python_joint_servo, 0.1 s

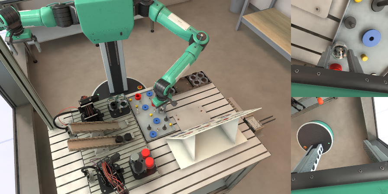R joints 110 99 -76 134 -67 116 -139, 295 -449 1169, -1 -1 -100, 0 -100 1, 110. L joints 70 42 -89 94 -106 79 -104, 595 227 831, 0 1 -100, 38 -93 -1, 39. Torso joints 661. Base. Camera 1331 -14 1926, -61 12 -78, 21 98 -1
right.servo_j([1.912, 1.720, -1.322, 2.347, -1.172, 2.026, -2.430])
right.gripper.move(0.110)
left.servo_j([1.224, 0.741, -1.550, 1.646, -1.847, 1.384, -1.823])
left.gripper.move(0.039)
torso.move(0.661)
base.move(0.000, 0.000, 0.000)

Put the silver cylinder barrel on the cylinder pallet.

left.servo_j([1.230, 0.742, -1.547, 1.655, -1.844, 1.393, -1.817])
left.gripper.move(0.028)
